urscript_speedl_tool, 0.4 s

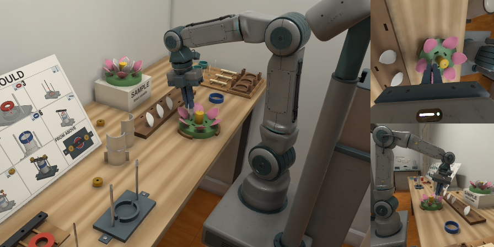R 51 568 1048, 23 96 -12, 86 -26 -43, 4. Camera 649, 3 52 85, 100 -6 0

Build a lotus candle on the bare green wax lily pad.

speedl(in_tool([-0.003, 0.002, 0.006, 0.00, 0.00, 0.00]), a=5)
rq_move(244)
